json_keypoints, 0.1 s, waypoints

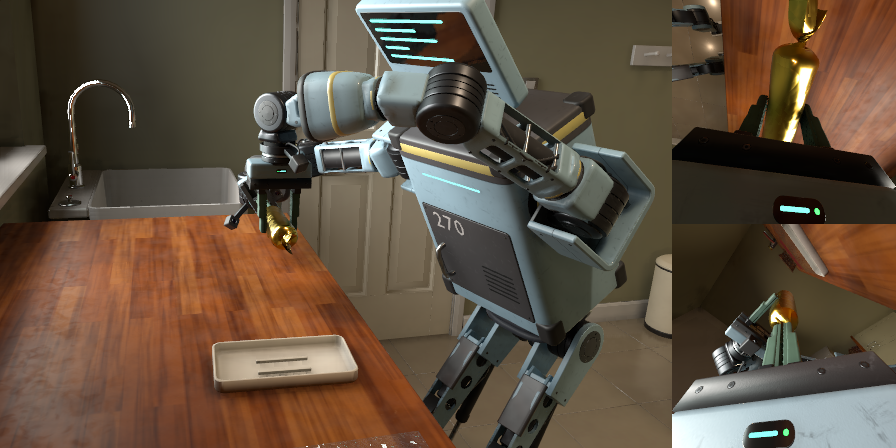R 480 -175 147, 28 96 0, -50 15 -86, 2. L 508 -77 151, 0 0 -100, 96 -28 0, 45. Camera 1014 936 495, -51 -81 -29, -85 52 4
{"right": {"points": [447.0, -290.3, 146.6, 485.5, -176.6, 156.5, 474.5, -173.4, 137.6]}, "left": {"points": [507.4, -76.2, 270.7, 539.0, -85.9, 150.9, 476.6, -67.6, 150.6]}}

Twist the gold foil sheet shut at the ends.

{"right": {"points": [446.1, -290.2, 148.3, 487.0, -177.1, 156.2, 471.3, -172.6, 140.0]}, "left": {"points": [507.4, -75.3, 271.2, 536.8, -84.4, 151.3, 479.2, -67.2, 151.0]}}
